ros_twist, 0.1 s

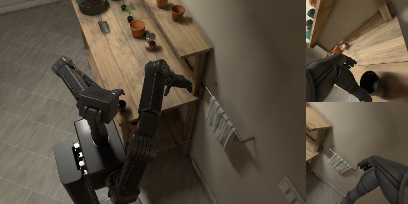R 407 56 635, 0 0 -100, 100 0 0, 81, tips 13 -10 103, 18 89 104, 3 90 105, -11 90 102, -24 88 86. L 250 502 107, 13 12 -98, -73 -66 -17, 81, tips 13 10 103, 18 -89 104, 3 -90 105, -11 -90 102, -24 -88 86. Camera 22 -661 1623, 22 56 -80, 93 -36 0

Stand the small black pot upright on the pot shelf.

right_twist: {linear: {x: 0.000, y: 0.000, z: 0.000}, angular: {x: 0.00, y: 0.00, z: 0.00}}
right_gripper: {position: 0.081}
right_thumb: {thumb_x: 0.000, thumb_y: 0.000, thumb_z: 0.000}
right_index: {index_x: 0.000, index_y: 0.000, index_z: 0.000}
right_middle: {middle_x: 0.000, middle_y: 0.000, middle_z: 0.000}
right_ring: {ring_x: 0.000, ring_y: 0.000, ring_z: 0.000}
right_little: {little_x: 0.000, little_y: 0.000, little_z: 0.000}
left_twist: {linear: {x: 0.003, y: 0.002, z: -0.108}, angular: {x: 0.00, y: 0.00, z: 0.00}}
left_gripper: {position: 0.081}
left_thumb: {thumb_x: 0.000, thumb_y: 0.000, thumb_z: 0.000}
left_index: {index_x: 0.000, index_y: 0.000, index_z: 0.000}
left_middle: {middle_x: 0.000, middle_y: 0.000, middle_z: 0.000}
left_ring: {ring_x: 0.000, ring_y: 0.000, ring_z: 0.000}
left_little: {little_x: 0.000, little_y: 0.000, little_z: 0.000}
